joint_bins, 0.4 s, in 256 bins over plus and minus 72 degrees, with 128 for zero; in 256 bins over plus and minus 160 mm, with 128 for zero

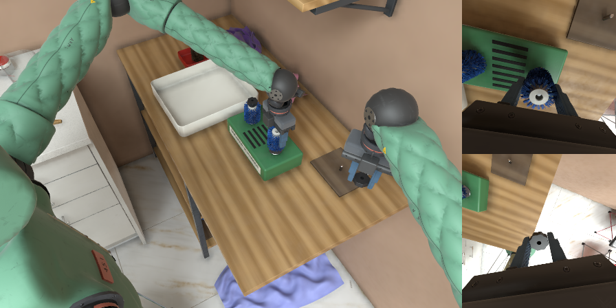R joints 92 55 -79 116 -84 101 -136, 690 -254 310, 1 0 -100, 30 -95 0, 34. L joints 108 29 -120 103 101 -67 52, 767 62 136, 1 0 -100, -27 -96 0, 57. Torso joints 654. Camera 191 -406 974, 40 48 -78, 74 -67 -4

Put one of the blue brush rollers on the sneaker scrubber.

128 128 128 128 128 128 128 56 127 128 127 128 127 129 128 120 129
